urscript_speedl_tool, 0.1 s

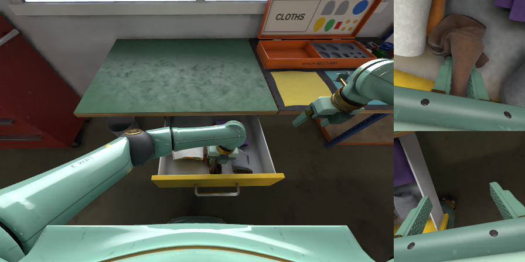R 402 408 295, 0 99 14, 100 0 0, 90. L 78 593 220, -18 98 -9, 98 18 1, 20. Base. Head 0 57. Camera 1280, 0 84 54, 100 0 0

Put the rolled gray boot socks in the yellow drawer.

speedl(in_tool([0.000, 0.000, 0.000, 0.00, 0.00, 0.00]), a=5) # right
rq_move(46) # right
speedl(in_tool([0.002, 0.061, 0.002, -0.06, -0.02, -0.01]), a=5) # left
rq_move(218) # left
set_base([0.000, 0.000, 0.00])
set_head([0.00, 0.00])
